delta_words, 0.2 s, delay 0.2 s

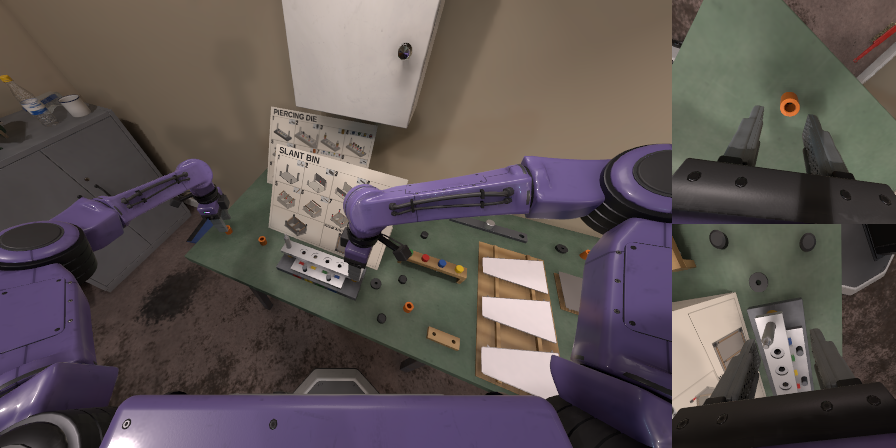R 58 512 273, 0 100 0, -38 0 -92, 56. L -384 610 483, 0 100 -1, -13 1 99, 44. Base. Head 0 52. Camera 672, 0 79 62, 100 0 0

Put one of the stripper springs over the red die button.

R right 1 tipaway 0 L left 8 down 1 away 8 tipaway 0 B500500500
